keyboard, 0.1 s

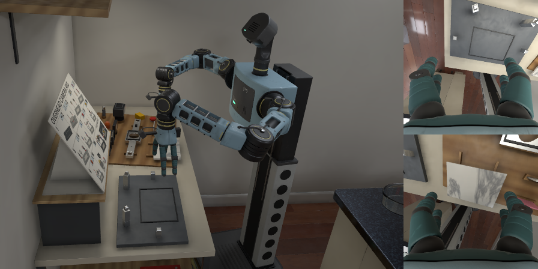R -106 808 1680, 7 97 -23, -27 24 93, 112, tips 19 -66 131, 19 66 131, -19 66 131, -19 -66 131. L -66 693 1118, 0 100 0, -33 0 94, 112, tips 19 66 131, 19 -66 131, -19 -66 131, -19 66 131. Base. Camera 978, 4 46 89, 100 -9 0

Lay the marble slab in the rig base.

R> a1 L> a1 B 6 2 -2.6
